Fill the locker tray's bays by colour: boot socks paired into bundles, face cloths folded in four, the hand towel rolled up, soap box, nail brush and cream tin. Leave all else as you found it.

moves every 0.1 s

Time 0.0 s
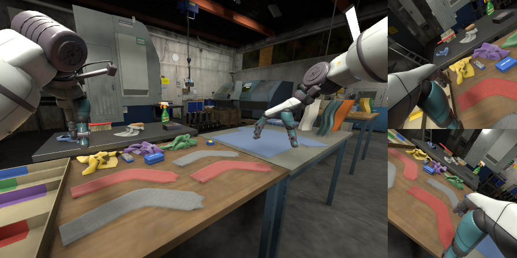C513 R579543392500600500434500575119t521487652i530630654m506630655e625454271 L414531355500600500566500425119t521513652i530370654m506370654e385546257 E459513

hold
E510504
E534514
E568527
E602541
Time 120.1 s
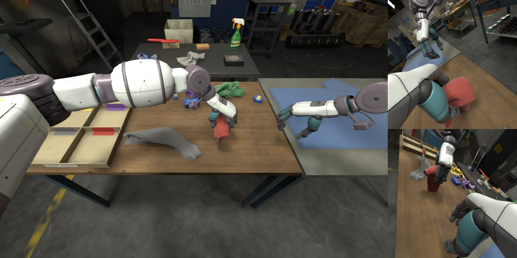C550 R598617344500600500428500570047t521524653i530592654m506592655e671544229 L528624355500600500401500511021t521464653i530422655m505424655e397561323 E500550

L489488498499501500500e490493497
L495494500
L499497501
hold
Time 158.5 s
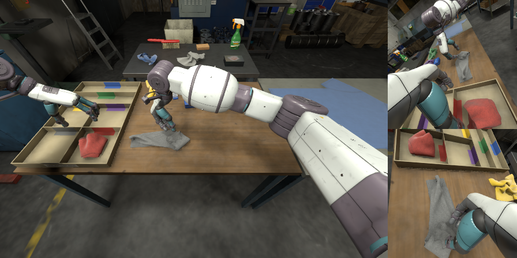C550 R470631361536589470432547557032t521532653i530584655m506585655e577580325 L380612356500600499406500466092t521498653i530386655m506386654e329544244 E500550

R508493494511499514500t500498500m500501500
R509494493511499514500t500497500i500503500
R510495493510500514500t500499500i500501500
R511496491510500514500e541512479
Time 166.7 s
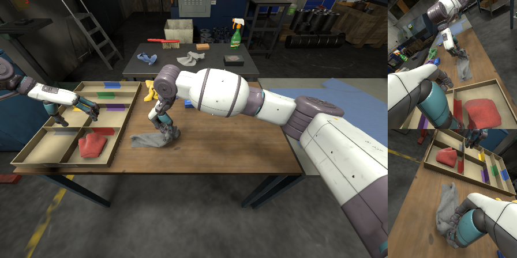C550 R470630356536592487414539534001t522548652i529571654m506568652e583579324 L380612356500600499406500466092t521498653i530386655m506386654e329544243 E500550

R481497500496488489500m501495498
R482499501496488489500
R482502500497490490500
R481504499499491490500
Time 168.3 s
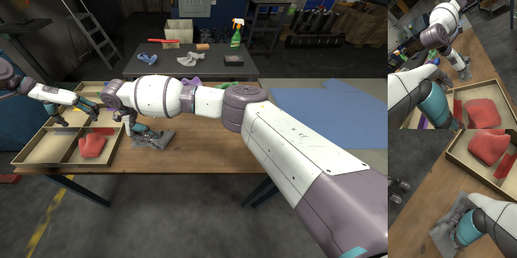C550 R451641354575566498434575502000t522548652i529570654m506567652e534573329 L380612356500600499406500466092t521498653i530386655m506386654e329544243 E500550

R500500500
Re500496501
Rt502525490
hold
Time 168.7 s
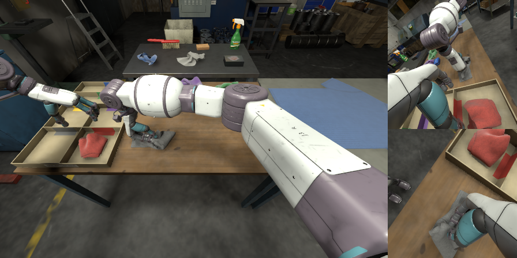C550 R451641354575566499434575502000t522549652i529570654m506567653e534572330 L380612356500600499406500466092t521498653i530386655m506386654e329544244 E500550

hold
Ri500482493
hold
R502499500t501518493i500486495m500497499
R504498501t500505498i499495498m500502500
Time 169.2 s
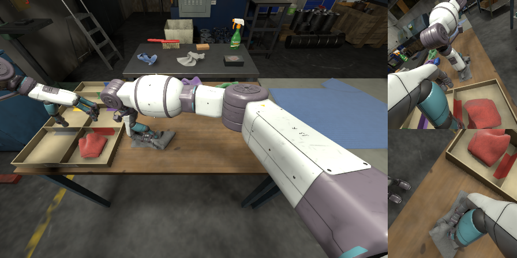C550 R451641354575566498434575502000t523549652i530571654m506568653e535572330 L380612356500600499406500466092t521498653i530386655m506386654e329544244 E500550

R505497501t499493501i499504501m500508502
R504496501t499495501i500502500m500504501
R502494500t499492501i500505500m500506501
R498493501t500497500i500502500m500502500
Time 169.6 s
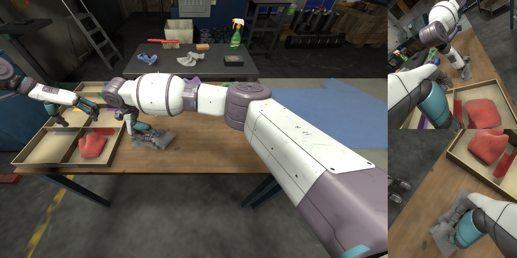C550 R452639355575566499434575502013t521541653i530575654m506575654e536571330 L380612356500600499406500466092t521498653i530386655m506386654e329544244 E500550

R492491501t500495500i500504500m500504500
R486489501t500499500i500501500m500501500
R485488500t500496500i500504500m500504500
R487490499t500499500i500502500m500502500
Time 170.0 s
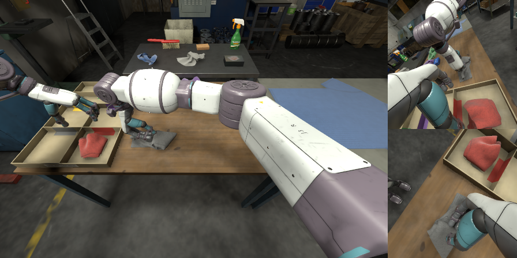C550 R448635355575566498434575502020t521538653i530578654m506578654e532569330 L380612356500600499406500466092t521498653i530386655m506386654e329544244 E500550

R494491500502502505500t500495500i500505500m500505500
R499491500503504511500t500494500i500506500m500506500
R504491501503506515500
R505492500503507517500t500499500i500501500m500501500
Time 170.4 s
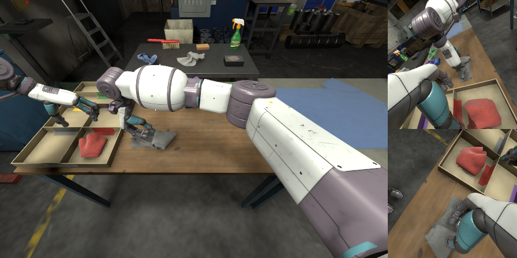C550 R446632355564577497424564508031t521532653i530584654m506584654e538570331 L380612356500600499406500466092t521498653i530386655m506386654e329544244 E500550

R506492500503507517500t500498500i500501500m500501500e542508501
R506493500504506517500e542509500
R507494500504506516500e542511497
R509495499503506516500i500501500m500501500
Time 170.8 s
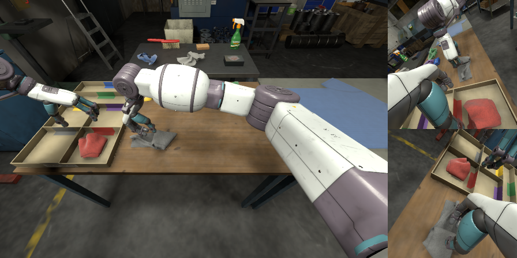C550 R448629355544590497412544519033t521531653i530585654m506585654e555573330 L380612356500600499406500466092t521498653i530386655m506386654e329544243 E500550

R512494500503507517500
R513496499503507517500
R515496500503506517500
R516496499503506516500i500501500m500501500
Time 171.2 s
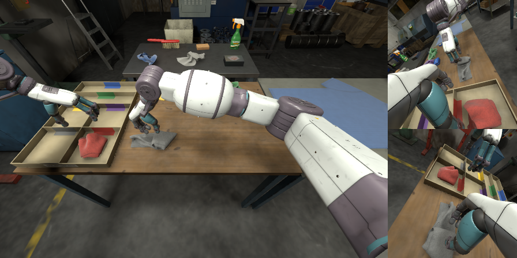C550 R452627355522598499407521528034t521531653i530585655m506585654e572580326 L380612356500600499406500466092t521498653i530386655m506386654e329544243 E500550

R519496499503506516500
R520498499504506517500
R524499499504506517500
R526499499503506516500t501499500e547518472
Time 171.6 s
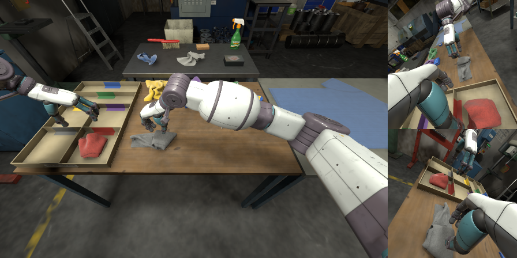C550 R460626354499600503407498537035t521531653i530586655m506586654e591589317 L380612356500600499406500466092t521498653i530386655m506386654e329544243 E500550

R523500500502505513500
R516501501502504510500
R508502500
hold
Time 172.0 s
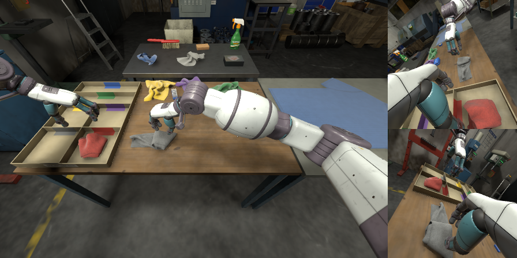C550 R465626355488599506410486541036t522530653i530586655m506586654e603594309 L380612356500600499406500466092t521498653i530386655m506386654e329544244 E500550

hold
hold
hold
hold
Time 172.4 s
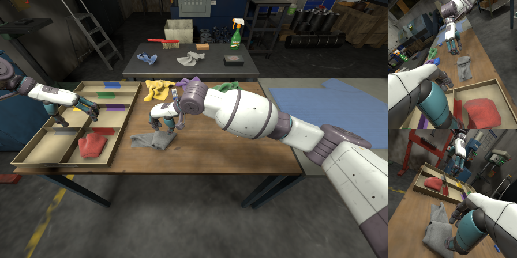C550 R465626354488599506410487541036t522530653i530586655m506586654e603594309 L380612356500600499406500466092t521498653i530386655m506386654e329544243 E500550

R502507500500501501500t500499500i500501500m500501500 L494497500
R503515501501502502500t500498500i500502500m500502500 L488494499
R506523501501504502500 L480491499
R507525502501505503500 L477489500500501500500
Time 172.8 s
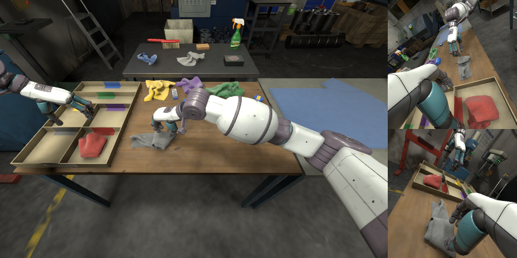C550 R466632355486599507412484544039t521528653i530588655m506588654e605597306 L374609356500600499406500466092t521498653i530386655m506386654e329544242 E500550

R505525502501504502500 L477490501500504500500
R502523502 L480491501500507500500
R500520501 L482493501500509500500
R500518500 L483495501500510500500
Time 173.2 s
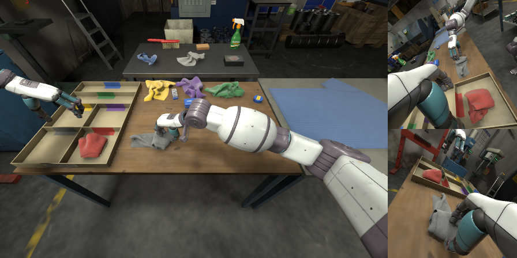C550 R467641356485599508413483546039t521528653i530588655m506588654e606602301 L366606356501600500403501476092t521498653i530386655m506386654e329544243 E500550

R500513500 L488497500500509501500
R499508500e500501499 L493498500500506501500
L497499500500503501500
hold
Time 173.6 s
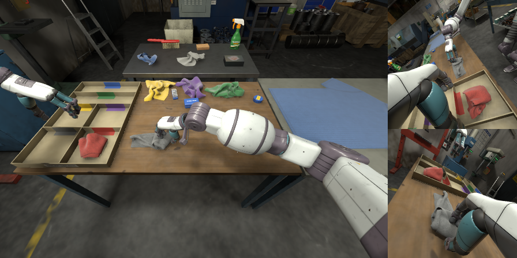C550 R467644356485598508413483546039t521528653i530588655m506588654e605603301 L363605356500600500401500483092t521498653i530386655m506386654e329544246 E500550

hold
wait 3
R500501500
R499503500
R499504500
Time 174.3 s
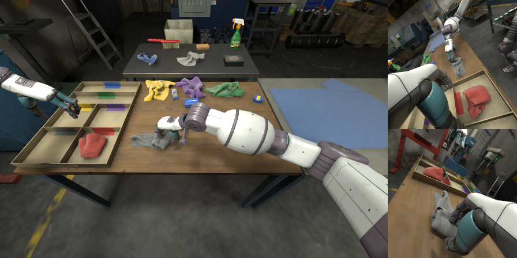C550 R467645356485598508413483546039t521528653i530588655m506588654e605604301 L363605356500600500401500483092t521498653i530386655m506386654e330544246 E500550

R499504501
R500503501
R500503500
R500503500
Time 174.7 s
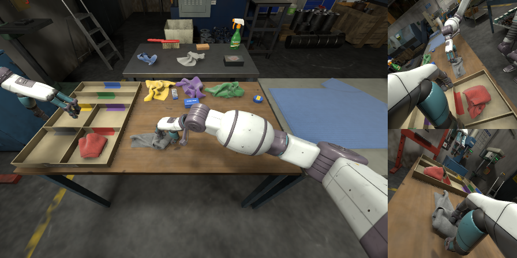C550 R467646356485598508413482546039t521528653i530588654m506588654e605604300 L363605356500600500401500483092t521498653i530386655m506386654e330544246 E500550

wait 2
R500503500t500502500i500499500m500499500
Rt500504500i500498500
R500503500t501511498i500494499m500497499
Rt501517496i500490498m500495499 L500500500
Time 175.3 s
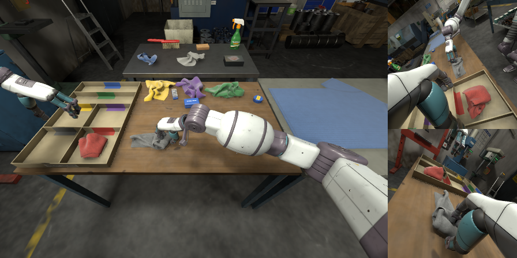C550 R467646356484598508413482546033t522533653i530586654m506587654e605604300 L363605356500600500401500483092t521498653i530386655m506386654e329544246 E500550

R500503500m500495499
R500503500t500506499i500494499
Rt500498501i500498500m500499500
R501504500t500495502i500499501
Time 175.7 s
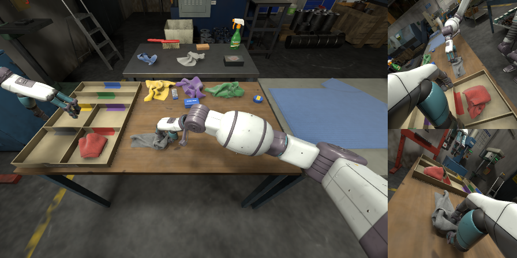C550 R466646356484598508413482546019t522542651i530581654m506582653e605605300 L363605356500600500401500483092t521498653i530386655m506386654e329544246 E500550

Rt500495502i500500501m500500501
hold
Rt500498501
Rt500498500
Rt500499500m500499500
Rm500501500
Rt500506499i500497499m500499500
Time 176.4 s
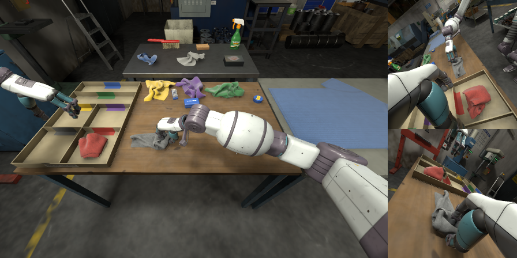C550 R466646356484598509413482546025t522536653i530581654m506583654e605605300 L363605356500600500401500483092t521498653i530386655m506386654e329544246 E500550

Rt501512497i500493498m500496499
Rt502518495i500488497m500494498
R500504500t502521493i500485496m501493498
Rt502517494i500486496m501494498
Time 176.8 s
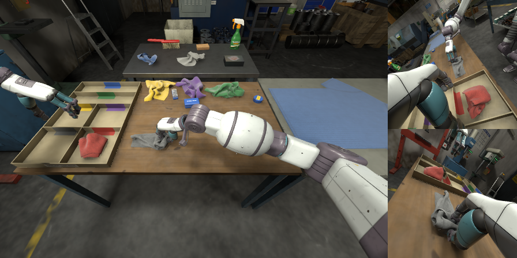C550 R466646356484598509413482546008t522549650i530577653m506579653e605605300 L363605356500600500401500483092t521498653i530386655m506386654e330544246 E500550

Rt502516494i499486495m500494498
Ri499485495
Rt502516494m500494498
hold
hold
Ri500484495m500494498
hold
Rt502517493
hold
Rm501494498
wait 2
R500499500500500498500i500484495
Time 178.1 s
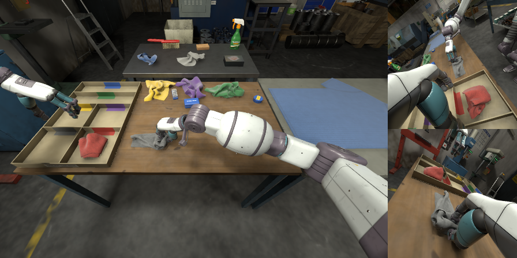C550 R466646356484598509413482546006t522550650i530576654m506576653e605605300 L363605356500600500401500483092t521498653i530386655m506386654e329544246 E500550

R500497500499501496500
R498492500499501494500
R497488500500500492500t502518493i499484494m500494498
R495483501500500491500
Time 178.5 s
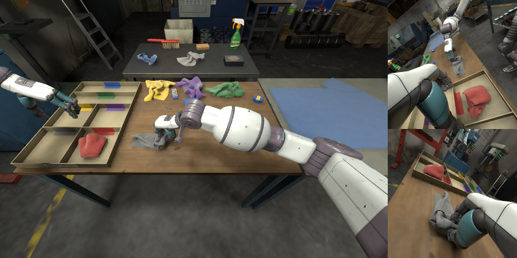C550 R466643356492599508412489547005t523550650i530576654m506575653e602602303 L363605356500600500401500483092t521498653i530386655m506386654e329544246 E500550

R493484500499500491500i499484494m500494498
R492483500500500491500
R491484500500500490500t502519493i500483494m500494498
R490484500500500490500
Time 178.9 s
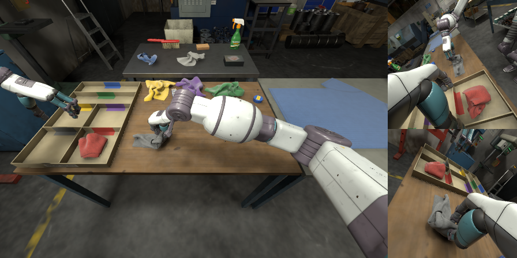C550 R463636356505600508412501547005t523549651i530575654m506575653e595597311 L363605356500600500401500483092t521498653i530386655m506386654e329544246 E500550

R489485500500500490500
R488487499500500490500t502520492
R486487499500500490500i499483494m500493498
R485489499498498490500
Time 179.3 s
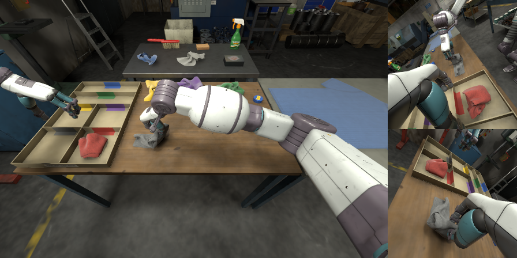C550 R459631356519598508413513547005t523549651i530575654m506574653e584591318 L363605356500600500401500483092t521498653i530386655m506386654e329544246 E500550

R485492500496496490500e471481517
R485494501493493490500t502521492i499483494e469480516
R484494502491491491500e467482515
R483495502490490491500i499482494
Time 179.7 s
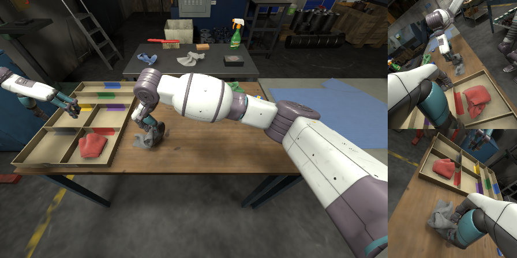C550 R453628356531595500411529536005t523549651i530575654m505574653e572583325 L363605356500600500401500483092t521498653i530386655m506386654e329544246 E500550

R482497502489490491500t502522491m501493497
R482497502489490491500
R481499501490490491500
R481501500493491492500
